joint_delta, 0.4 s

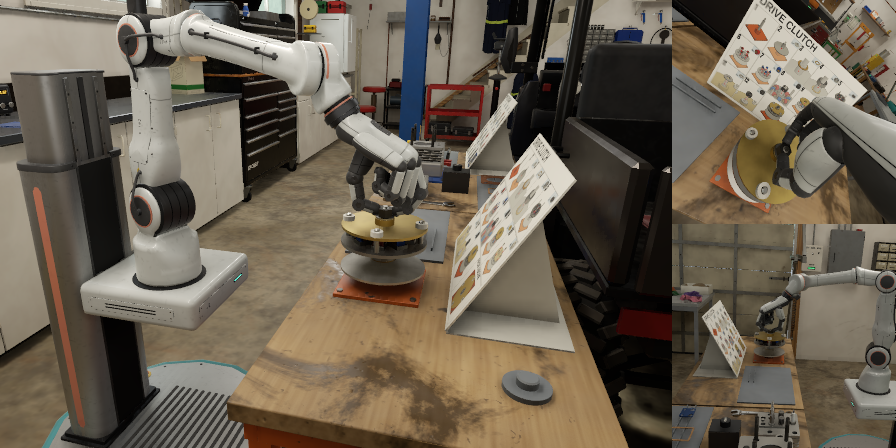R joints 17 -5 106 3 52 -41, 594 -99 132, 0 0 -100, 100 3 0, 7, tips 22 46 155, 25 85 157, 9 64 90, -14 61 80, -31 60 73. Torso joints 317. Base. Camera 718 -954 419, -23 91 -33, 97 25 1

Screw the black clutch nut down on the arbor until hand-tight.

R495494505477492546493t505515493i503485493m500500499r499501500l500500499 B500500500
